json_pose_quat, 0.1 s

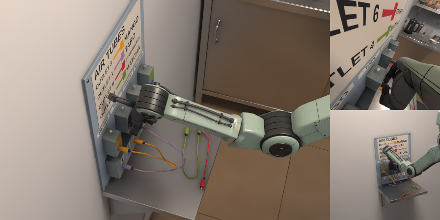R 773 78 173, 25 18 -95, 3 -98 -18, 2, tips 20 40 128, 24 68 131, 8 54 75, -14 52 68. Camera 420 879 1291, 20 -61 -77, -94 -33 1
{"arm": {"position": [0.773, 0.078, 0.173], "rotation": [0.090, -0.988, -0.002, -0.129], "gripper": 0.002, "thumb": [0.020, 0.040, 0.128], "index": [0.024, 0.068, 0.131], "middle": [0.008, 0.054, 0.075], "ring": [-0.014, 0.052, 0.068]}}

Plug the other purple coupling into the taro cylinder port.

{"arm": {"position": [0.757, 0.068, 0.182], "rotation": [0.090, -0.988, -0.002, -0.128], "gripper": 0.011, "thumb": [0.021, 0.033, 0.129], "index": [0.023, 0.077, 0.131], "middle": [0.008, 0.053, 0.079], "ring": [-0.014, 0.051, 0.071]}}
